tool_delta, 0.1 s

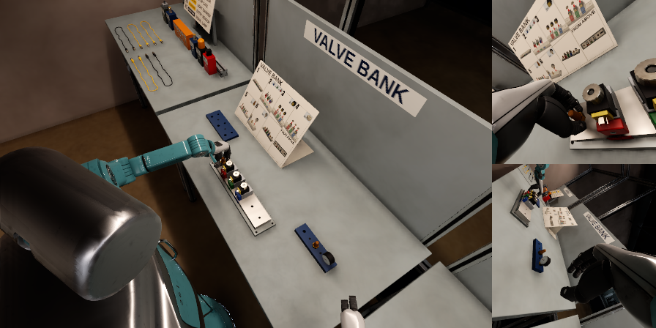R 275 804 120, 35 85 41, 1 -44 90, 30, tips 15 24 125, 24 69 125, 6 69 125. L -96 928 732, 2 100 3, -56 4 -82, 17, tips 15 -28 125, 25 -59 126, 6 -60 126. Base. Camera 977, 0 79 61, 100 0 0

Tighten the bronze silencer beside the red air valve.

R500500500500500500501t500500500i500500500 L500500500500500509484t501483496i498506498m500505498 B500500500
